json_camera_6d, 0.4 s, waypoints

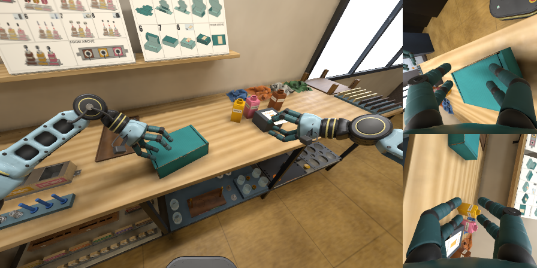R 269 -33 498, -67 -11 74, -31 -86 -41, 27, tips 18 -22 131, 19 22 131, -19 21 131, -19 -21 131. L -141 50 467, 67 54 51, -75 49 45, 65, tips 19 41 131, 19 -40 131, -19 -40 131, -19 40 131. Base. Head 0 43. Camera 495, 0 -73 -68
{"right": {"position": [0.269, -0.033, 0.498], "rotation": [-0.679, 0.499, -0.538, -0.308, -0.860, -0.408], "gripper": 0.027, "thumb": [0.018, -0.022, 0.131], "index": [0.019, 0.022, 0.131], "middle": [-0.019, 0.021, 0.131], "ring": [-0.019, -0.021, 0.131]}, "left": {"position": [-0.141, 0.050, 0.467], "rotation": [0.002, 0.683, -0.731, -0.746, 0.488, 0.454], "gripper": 0.065, "thumb": [0.019, 0.041, 0.131], "index": [0.019, -0.040, 0.131], "middle": [-0.019, -0.040, 0.131], "ring": [-0.019, 0.040, 0.131]}, "base": [0.000, 0.000, 0.000], "head": [-0.002, 0.750]}

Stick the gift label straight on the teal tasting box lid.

{"right": {"position": [0.415, -0.048, 0.589], "rotation": [-0.928, 0.257, -0.269, -0.161, -0.929, -0.332], "gripper": 0.028, "thumb": [0.018, -0.022, 0.131], "index": [0.019, 0.022, 0.131], "middle": [-0.019, 0.022, 0.131], "ring": [-0.019, -0.022, 0.131]}, "left": {"position": [-0.140, 0.050, 0.467], "rotation": [0.002, 0.683, -0.731, -0.745, 0.488, 0.454], "gripper": 0.064, "thumb": [0.019, 0.041, 0.131], "index": [0.019, -0.040, 0.131], "middle": [-0.019, -0.041, 0.131], "ring": [-0.019, 0.040, 0.131]}, "base": [0.000, 0.000, 0.000], "head": [-0.003, 0.750]}
